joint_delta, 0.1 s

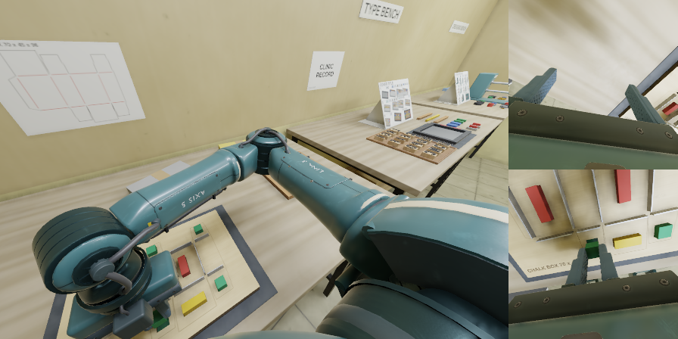R joints 88 8 -86 119 -90 94 112, 276 33 56, 1 0 -100, -3 -100 0, 19. L joints 72 79 -53 118 -84 108 -124, 360 369 127, 0 0 -100, 30 -95 0, 110. Torso joints 326. Base. Head -34 35. Camera 102 -50 422, 68 -46 -57, -56 -83 0

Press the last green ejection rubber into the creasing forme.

R499500498500498499499481 B500500500
